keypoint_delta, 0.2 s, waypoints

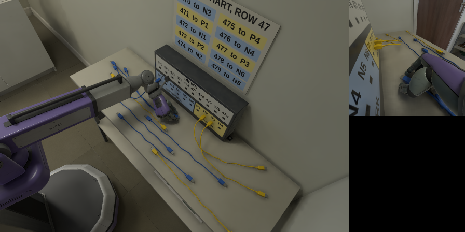R 52 857 591, 64 76 4, 7 0 -100, 10, tips 15 27 122, 15 68 123, 6 36 85, -8 31 78, -18 32 70. Base. Camera 873, 4 82 56, 100 -5 0

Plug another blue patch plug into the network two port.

R498480500500501496499501505t500504499i500498500m500500501r500500500l500501501 B500500500
